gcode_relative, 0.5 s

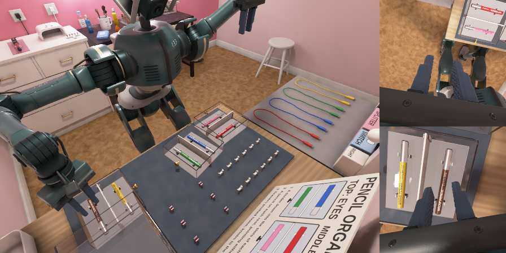R 402 -466 88, 24 5 -97, 39 -92 5, 28. L 323 235 355, 0 0 -100, 0 -100 0, 28. Base. Camera 761 -393 599, -56 45 -70, 65 76 -3

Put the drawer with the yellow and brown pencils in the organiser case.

T1 G91 G1 X4.6 Y9.7 Z25.6 A-3.9 B3.0 C36.3 S28.0
